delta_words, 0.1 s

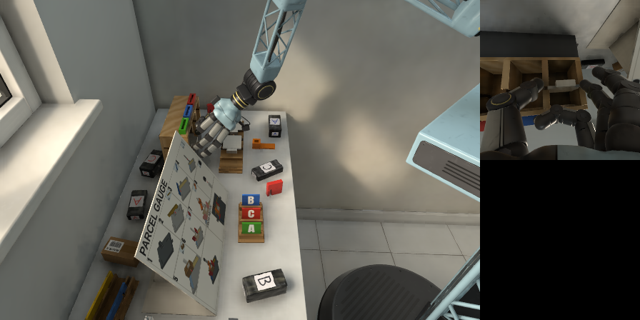R -143 689 891, -73 67 -13, 6 -12 -99, 70, tips 0 -43 176, 30 67 178, 0 50 183, -30 -25 119. Base. Camera 840, 0 67 74, 100 0 0

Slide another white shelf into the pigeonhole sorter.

R right 0 open 5t500498500i500500500m500502497r500500500 B500500500
